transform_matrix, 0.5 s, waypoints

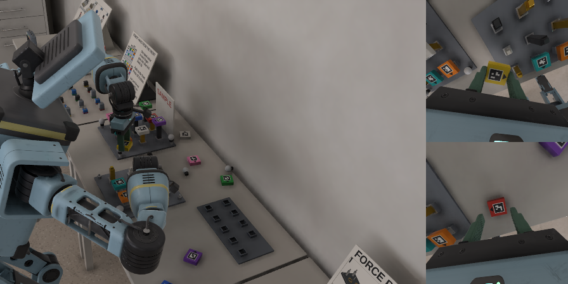R 359 -251 59, 0 0 -100, -14 -99 0, 57. L 412 88 130, 0 0 -100, -67 -74 0, 44. Base. Camera -59 -1319 1114, 43 72 -55, 88 -48 6
right matrix: 0.989 -0.145 0.000 0.359 -0.145 -0.989 -0.004 -0.251 0.000 0.004 -1.000 0.059; gripper: 0.057
left matrix: 0.743 -0.669 0.000 0.412 -0.669 -0.743 0.000 0.088 0.000 0.000 -1.000 0.130; gripper: 0.044
base: 0.000 0.000 0.000

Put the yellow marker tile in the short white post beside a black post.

right matrix: 0.990 -0.140 0.001 0.359 -0.140 -0.990 0.003 -0.251 0.000 -0.003 -1.000 0.060
left matrix: 0.449 -0.894 -0.001 0.416 -0.894 -0.449 -0.005 0.070 0.004 0.003 -1.000 0.132; gripper: 0.038
